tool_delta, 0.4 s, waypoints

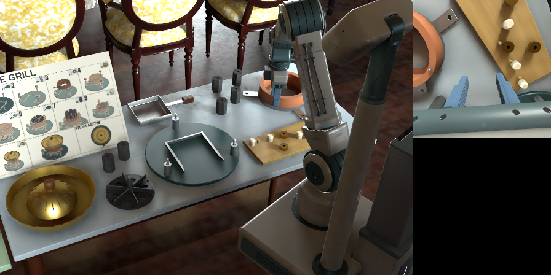R 258 1136 1602, 0 100 -1, -1 -1 -100, 46. Base. Camera 1259, 2 63 77, 100 -3 0

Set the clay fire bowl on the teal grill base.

R579400502501500450500
